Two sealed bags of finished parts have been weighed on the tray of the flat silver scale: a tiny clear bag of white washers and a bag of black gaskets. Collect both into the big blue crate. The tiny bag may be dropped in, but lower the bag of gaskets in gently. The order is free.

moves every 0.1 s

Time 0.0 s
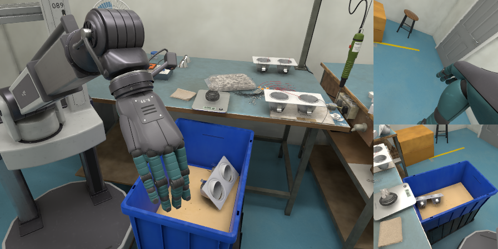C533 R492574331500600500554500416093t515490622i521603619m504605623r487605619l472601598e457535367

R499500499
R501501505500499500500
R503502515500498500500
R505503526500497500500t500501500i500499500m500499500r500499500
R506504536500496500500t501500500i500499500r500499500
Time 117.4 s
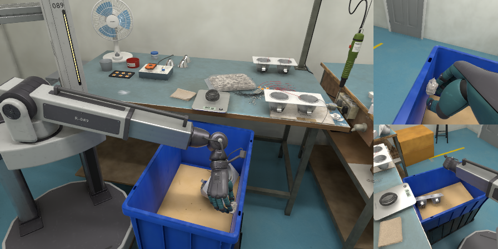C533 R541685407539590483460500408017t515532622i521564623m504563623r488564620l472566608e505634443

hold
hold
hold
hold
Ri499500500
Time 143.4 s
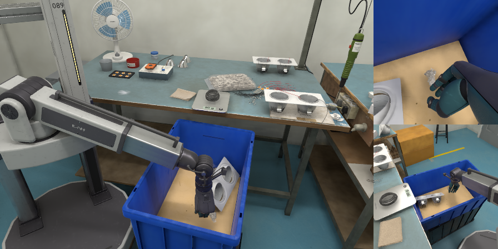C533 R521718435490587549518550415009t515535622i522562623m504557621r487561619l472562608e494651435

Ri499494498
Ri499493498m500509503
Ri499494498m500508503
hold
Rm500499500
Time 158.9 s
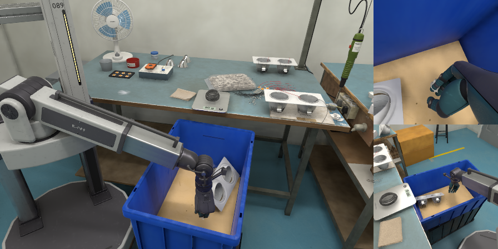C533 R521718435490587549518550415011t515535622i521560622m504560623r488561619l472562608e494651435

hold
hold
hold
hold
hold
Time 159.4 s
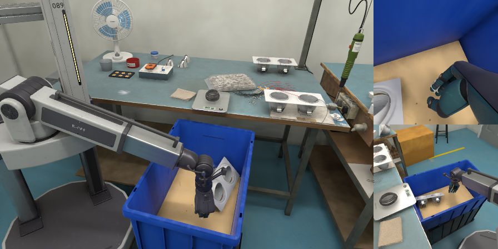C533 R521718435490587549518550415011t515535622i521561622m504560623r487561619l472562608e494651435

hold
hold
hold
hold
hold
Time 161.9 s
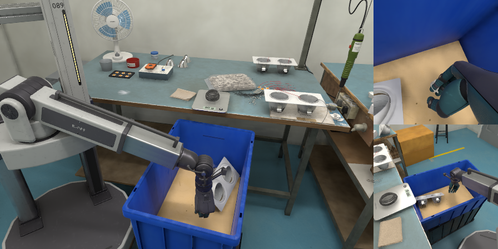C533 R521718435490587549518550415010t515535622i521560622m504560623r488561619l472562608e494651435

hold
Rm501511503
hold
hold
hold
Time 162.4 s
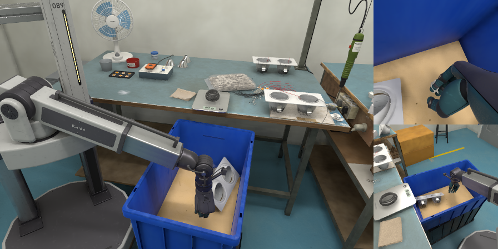C533 R521718435490587549518550415010t515535622i521559622m504560623r487561619l472562608e494651435

hold
hold
hold
hold
hold
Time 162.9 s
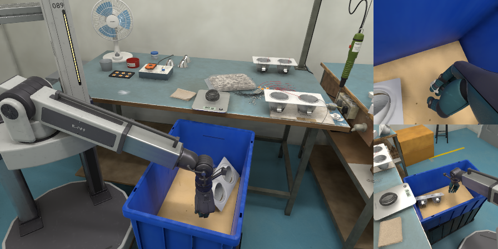C533 R521718435490587549518550415010t515535622i521559622m504560623r487561619l472562608e494651435

hold
hold
hold
hold
Rm500512503
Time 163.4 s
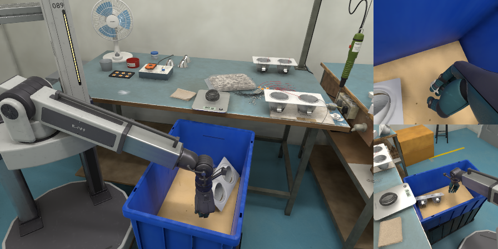C533 R521718435490587549518550415010t515535622i521559622m504560623r488561619l472562608e494651435

hold
hold
hold
hold
hold
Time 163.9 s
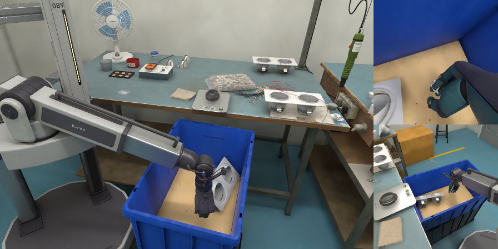C533 R521718435490587549518550415010t515535622i521559622m504560623r488561619l472562608e494651435

hold
hold
Rm501512503
hold
hold
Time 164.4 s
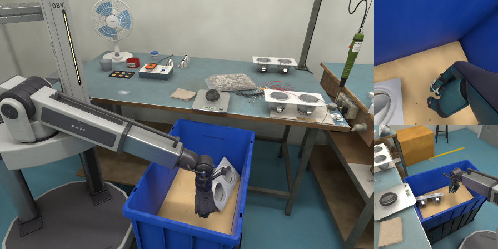C533 R521718435490587549518550415010t515535622i521559622m504560623r488561619l472562608e494651435

hold
hold
hold
hold
hold
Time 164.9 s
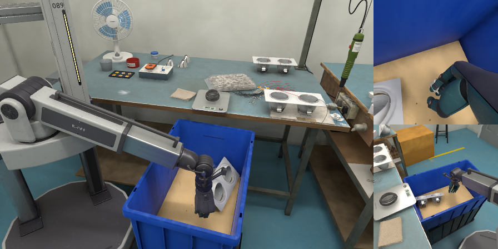C533 R521718435490587549518550415010t515535622i521559622m504561623r487561619l472562608e494651435

Rm501511503
hold
hold
Rm501510503
hold
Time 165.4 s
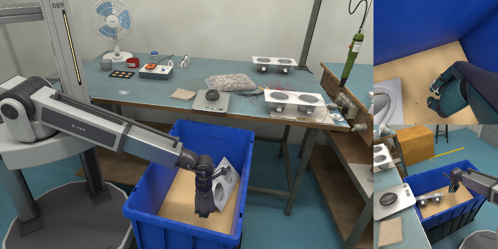C533 R521718435490587549518550415010t515535622i521559622m504561623r487561619l472562608e494651435

hold
hold
Ri498487495
hold
hold
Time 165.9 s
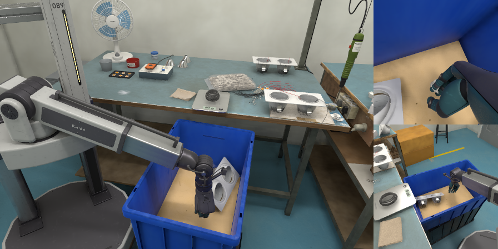C533 R521718435490587549518550415010t515535622i521559622m504560623r487561619l472562608e494651435

Ri498487496
Ri498487495
Ri499487496
Rm502510503
hold
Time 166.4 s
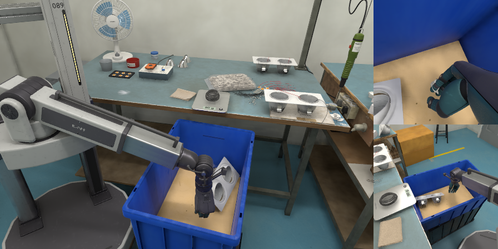C533 R521718435490587549518550415010t515535622i520559622m504561623r487561619l472562608e494651435

hold
hold
hold
Ri499488496
hold
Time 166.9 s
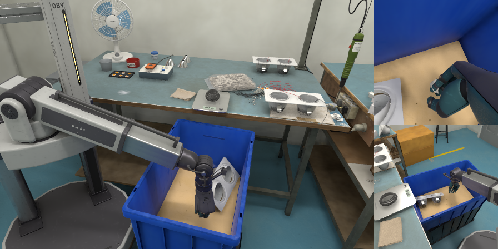C533 R521718435490587549518550415010t515535622i521559622m504561623r487561619l472562608e494651435

hold
hold
Rm501509502
hold
hold
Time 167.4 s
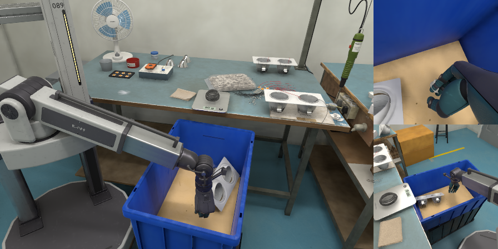C533 R521718435490587549518550415009t515535622i521558622m504560623r487561619l472562608e494651435

hold
hold
Rm501507502
hold
Rm501507502
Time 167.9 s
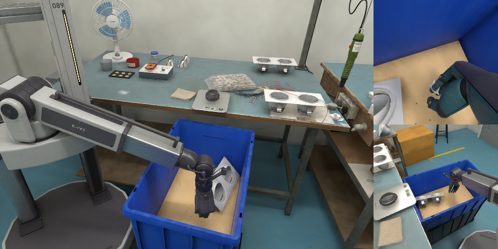C533 R521718435490587549518550415009t515535622i521557621m504561623r487561619l472562608e494651435

Rm501507502
hold
Rm501506502
R500501499
R500507498
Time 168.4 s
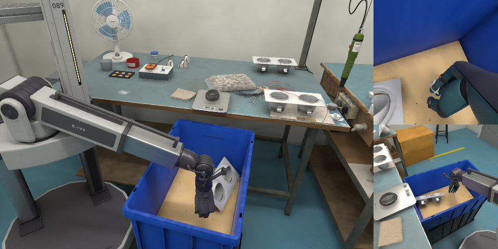C533 R521719435490587549518550415009t515535622i521557621m504561623r487561619l472562608e494652435

R500512496
R500513493
R500512490
R501510486499500499500
R502509482497500499500
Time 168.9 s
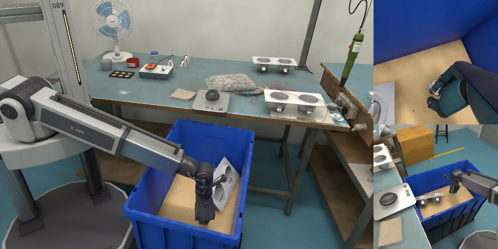C533 R521725431490587549519550415007t515535622i521554621m504560623r488561619l472562608e495657432

R502507480495500499500
R502507480493501499500
R501507481490501498500
R501508483486500497500m501506501
R501509486483500496500
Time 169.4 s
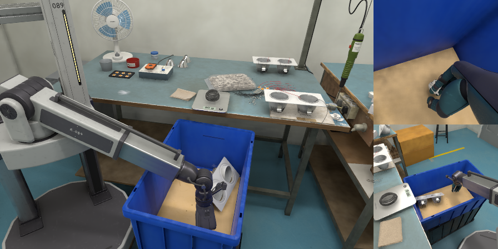C533 R522730420493594534520535408008t515535622i521554621m504561623r487561619l472562608e495662431

R501508489483500496500
R501507492484500496500
R500507493487500497500i499493497m501506502
R500505496491500498500
R500503498494500498500
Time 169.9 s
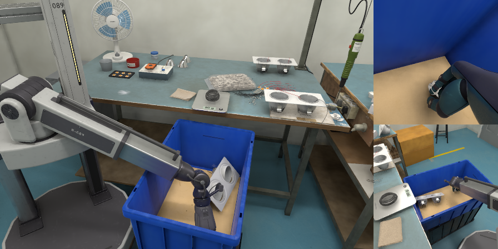C533 R523734415498600509521510403007t515535622i521553620m504560623r487561619l472562608e492669438

R500502499m501506502
hold
hold
hold
hold
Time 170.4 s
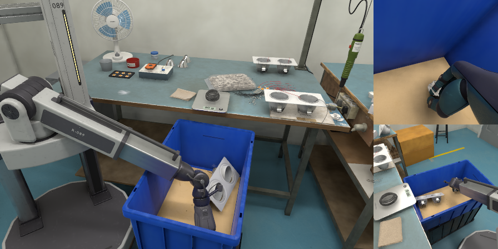C533 R523734415499600507521507403006t515535622i520551619m504560622r487561619l472562608e492669439

Ri499495498m501507503
hold
hold
hold
Rm500508502
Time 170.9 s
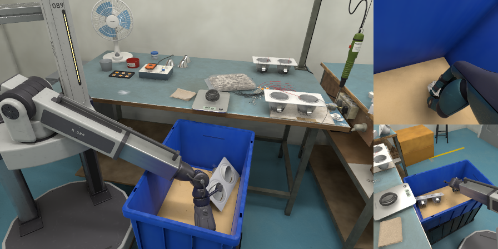C533 R523734415499600507521507403005t515535622i520551619m504559623r487561619l472562608e492669439

hold
hold
Ri500496498m501508503
Rm501508503
hold
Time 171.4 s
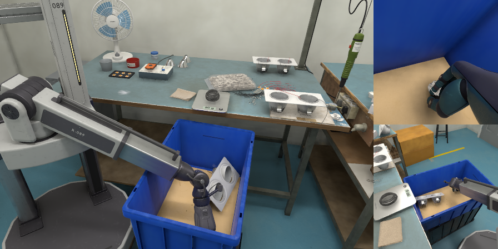C533 R523734415499600507521507403006t515535622i520552619m504560623r487561619l472562608e492669439

hold
hold
hold
hold
hold
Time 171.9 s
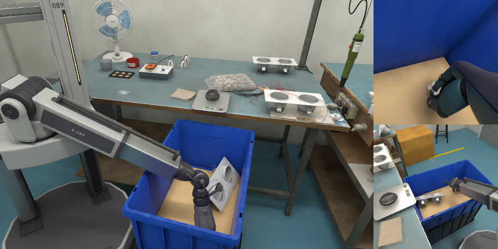C533 R523734415499600507521507403006t515535622i520552619m504560623r487561619l472562608e492669439

hold
Ri500494498
hold
hold
hold
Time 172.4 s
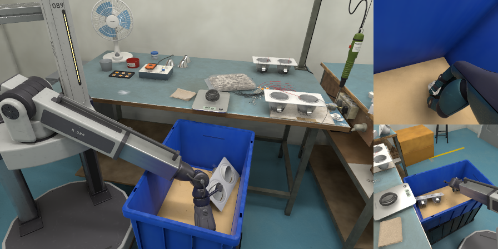C533 R523734415499600507521507402006t515535622i521552620m504560623r487561619l472562608e492669439

hold
hold
hold
hold
Ri498494498
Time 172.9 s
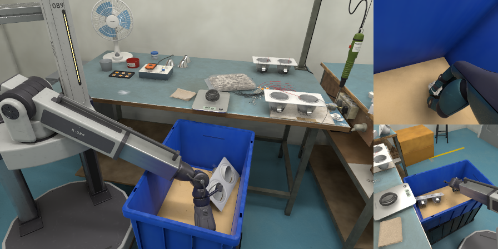C533 R523734415499600507521507403006t515535622i521552620m504560623r487561619l472562608e492669439

Rm500508502
hold
hold
Ri500495498m500507502
Ri500496498
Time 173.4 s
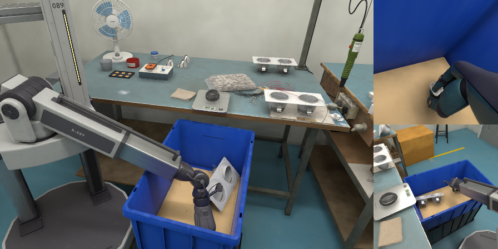C533 R523734415499600507521507403007t515535622i520551620m504562623r487561619l472562608e492670439

Rm500505502
Rm501503501
Ri499495499
Rm501501500
Ri500498499m500499500
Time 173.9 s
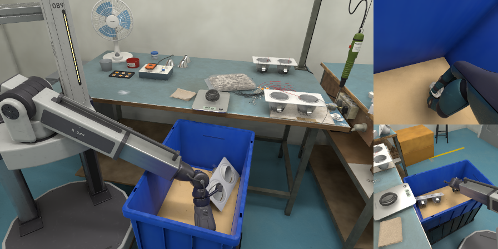C533 R523734415499600507521507403007t515535622i520549619m504565624r487561619l472562608e492670439

Ri500501500
Rt500501500i501503500m500498499
Ri500505501
Ri500506501m501497499
Ri500506502m501496499
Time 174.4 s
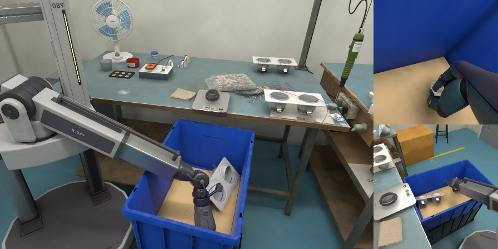C533 R523734415499600507521507403008t515535622i520552620m504564624r487561619l472562608e492670439

hold
Rm501494498
Ri500502500m501493497
Ri500503500m501492497
R500498500502501500500i500502500m501492497
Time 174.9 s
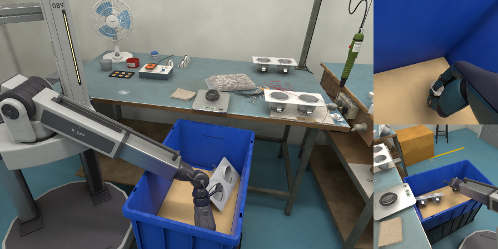C533 R523734415499600507521507403007t515535622i521552619m504563624r487561619l472562608e492670439

R499493502507503500500i500504501m501492497
R498488504513505501500i500503501
R498486506516506501500m500492497
R499485507518507500500i500502501
R498485508519507500500i499502501m500492497
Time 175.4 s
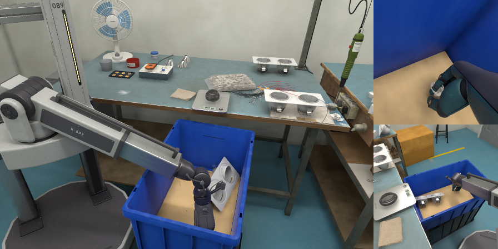C533 R523728419501596529512529405005t515535622i521551619m503561623r487561619l472562608e493661433

R498485509519507500500i499501501
R497487510518507501500m501493498
R497490512518507501500i500502501
R497492514519507500500m502494498
R497494514519507500500i500504501m502495498
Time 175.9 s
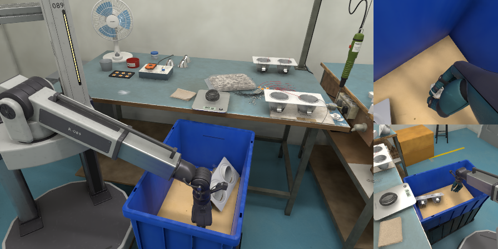C533 R522721426507580559500559420003t515535622i520549619m504559623r487561619l472562608e492655424

R497496515519506500500
R496498516519507501500i500505502
R496499517519507501500i500505502m500496498
R496500515517506500500m500495497
R497500511513505500500
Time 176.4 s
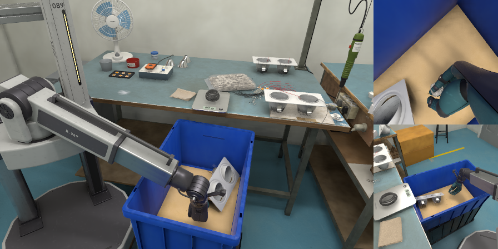C533 R520719436516557581491582444005t515535622i521551619m504559623r487561619l472562608e489657418

R498502506509503500500
R499507502
R499510498m501496498
R499510496
R498509493
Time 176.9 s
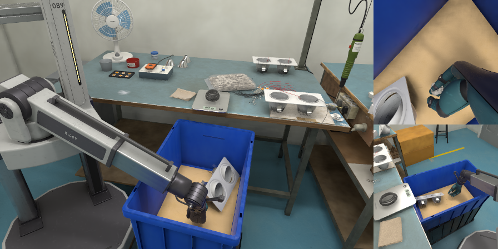C533 R520723437518550585490587451005t515535622i521552620m504559622r487561619l472562608e488662415

R498508489i499501500
R497506485m501497499
R496505483499500501500
R496506482496500501500
R497507482492500502500i499500500m501497499
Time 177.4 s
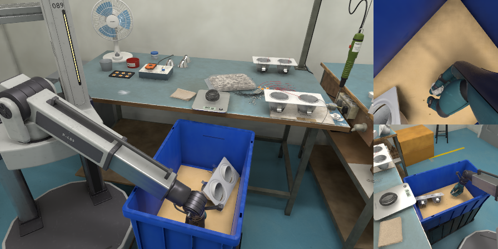C533 R518727430517552583489585449006t515535622i521552620m504560623r487561619l472562608e487665410

R497507483489500502500
R497507486486500503500i499499500
R497506489484500503500
R499504492482500503500i499499500
R499503495482501504500m501498499
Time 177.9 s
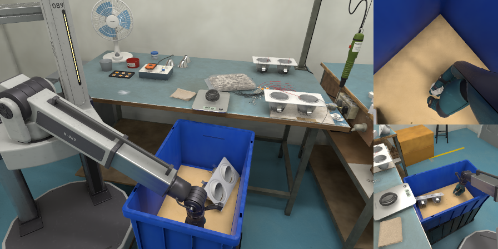C533 R516731422514573567485568428005t515535622i520552620m504559622r487561619l472562608e488664415

R499502497482501504500i499499499
R499502498481500504500
R500501500481500504500
R500501501482500504500i499498500m501499500
R501502501482500503500m501500500
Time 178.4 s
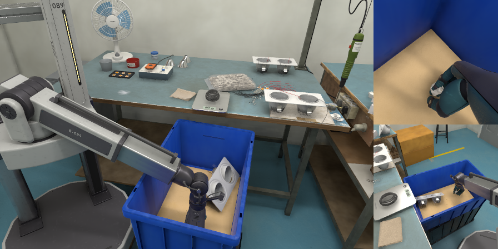C533 R516733420508592538480539410004t515535622i520551619m504559622r487561619l472562608e492664430

R501502502482500503500
R500502503483500504500i500499499
R501502502485500503500i500501500m501500500
R501502502486500503500i500503500
R500502502489500503500m501500500
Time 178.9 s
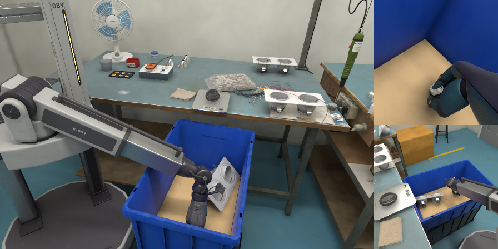C533 R516734420502600509479509403006t515535622i521554620m504560623r487561619l472562608e495669444

R500501501494500501500i499499500
Ri499499500
Ri499498499
Ri499497499
Ri499496498
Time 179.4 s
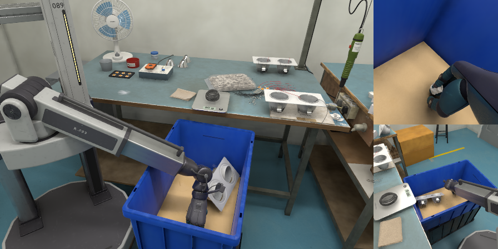C533 R516734420501600503479503402007t515535622i521555621m504560623r487561619l472562608e496671447

Ri498494498
hold
Ri499493498
Ri499495498
Ri499496499m501501500
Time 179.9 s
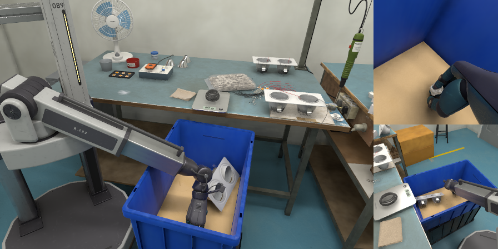C533 R516734420501600503479503402005t515535622i521552620m504559622r487561619l472562608e496671447

Ri499497499
Ri499497499
Ri499497498m501502500
Ri499498499
hold
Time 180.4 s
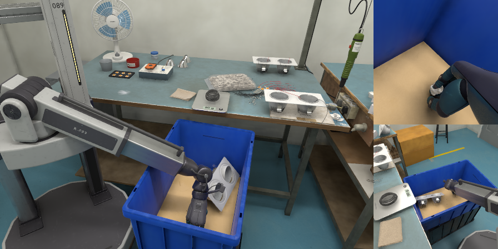C533 R516734420501600503479503402006t515535622i521554620m504560622r487561619l472562608e496671447

hold
Rm502501501
hold
Ri499496498
Ri499495498
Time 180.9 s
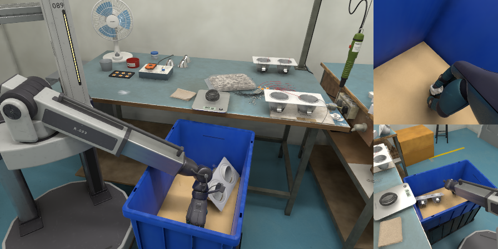C533 R516734420501600503479503402007t515535622i521555621m504560623r487561619l472562608e496671447

Ri499494498
Ri499492498m501501500
hold
Ri498494497
Ri498496498
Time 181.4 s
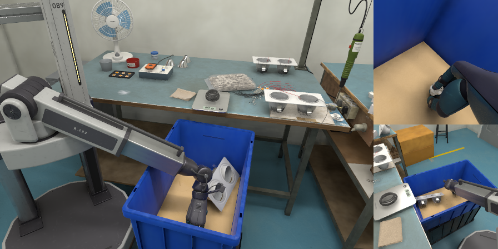C533 R516734420501600503479503402005t515535622i521553621m504559622r487561619l472562608e496671447

Ri498497498m501503501
Ri498497499
Ri499495498m501503501
Ri499495498
Ri499496498
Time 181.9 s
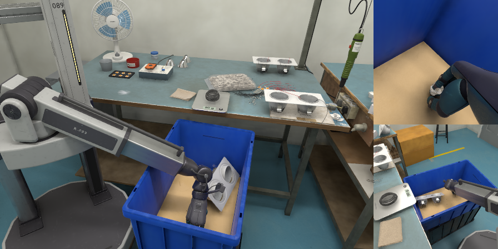C533 R516734420501600503479503402007t515535622i520554620m504560623r487561619l472562608e496671447

hold
hold
Ri499494498
Ri499492498m502502501
Ri499491497
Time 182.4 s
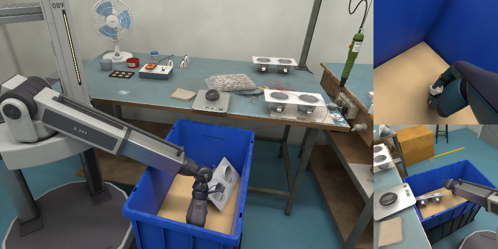C533 R516734420501600503479503402007t515535622i521555621m504560623r487561619l472562608e496671447

hold
hold
Ri499492497m502504501
hold
Ri499492497m502504501
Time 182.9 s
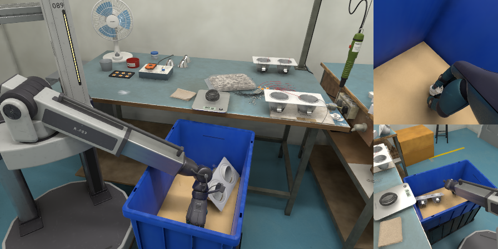C533 R516734420501600503479503402006t515535622i521554620m504559623r487561619l472562608e496671447

Rm502504501
hold
Rm502505502
hold
Ri498492497m502506502
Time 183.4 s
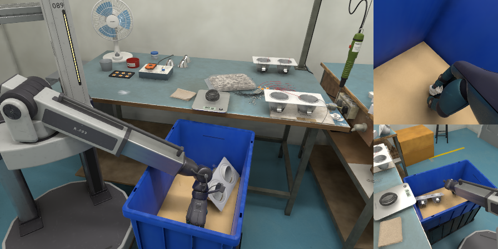C533 R516734420501600503479503402006t515535622i521555621m504559623r487561619l472562608e496671447

hold
Rm501507502
hold
hold
Rm502507502
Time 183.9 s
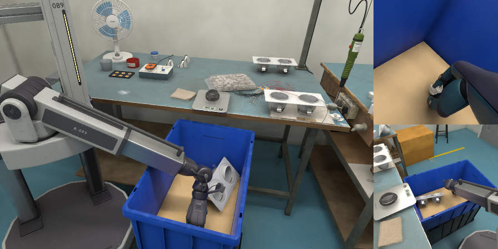C533 R516734420501600503479503402007t515535622i521557621m504559623r487561619l472562608e496671447

hold
hold
hold
Rm502507502
hold
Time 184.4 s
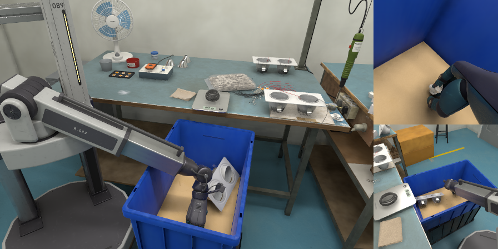C533 R516734420501600503479503402008t515535622i521558622m504559623r487561619l472562608e496671447

hold
Rm503508502
hold
hold
hold
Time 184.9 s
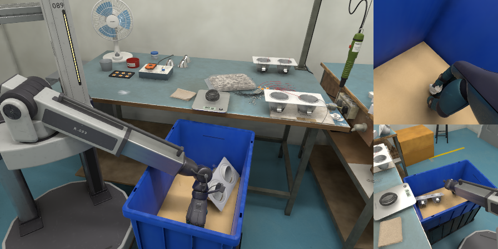C533 R516734420501600503479503402009t515535622i522559622m504559622r487561619l472562608e496671447

hold
hold
Rm503509503
R500498499500500501500
R500493500500500503500
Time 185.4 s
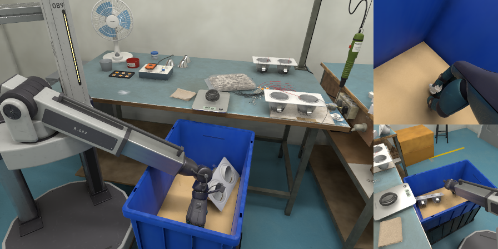C533 R516734420500600503479503402009t515535622i522559622m504559622r487561619l472562608e496670447

R500489499499500506500
R498486497499500507500i497487495m502510503
R496487493499500508500
R493491490499500508500
R492495489499500507500
